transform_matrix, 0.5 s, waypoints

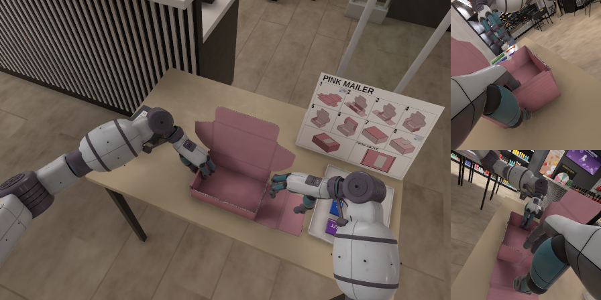R 735 -261 134, -6 21 -98, 19 96 20, 65, tips 21 15 153, 30 101 155, 5 101 155. L 766 61 28, -1 -16 -99, 2 99 -16, 3, tips 22 -54 151, 29 -78 154, 6 -78 152. Base. Camera 290 -219 993, 52 20 -83, 40 -92 3
right matrix: -0.979 0.193 -0.059 0.735 0.177 0.961 0.211 -0.261 0.097 0.196 -0.976 0.134; gripper: 0.065; thumb: 0.021 0.015 0.153; index: 0.030 0.101 0.155; middle: 0.005 0.101 0.155
left matrix: -1.000 0.017 -0.010 0.766 0.018 0.988 -0.156 0.061 0.007 -0.156 -0.988 0.028; gripper: 0.003; thumb: 0.022 -0.054 0.151; index: 0.029 -0.078 0.154; middle: 0.006 -0.078 0.152
base: 0.000 0.000 0.000

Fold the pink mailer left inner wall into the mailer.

right matrix: -0.999 0.032 0.003 0.740 0.032 0.996 0.089 -0.283 0.000 0.089 -0.996 0.130; gripper: 0.064; thumb: 0.022 0.015 0.153
left matrix: -1.000 0.017 -0.010 0.766 0.018 0.987 -0.157 0.060 0.007 -0.157 -0.988 0.027; gripper: 0.000; thumb: 0.024 -0.076 0.141; index: 0.030 -0.062 0.148; middle: 0.006 -0.069 0.148
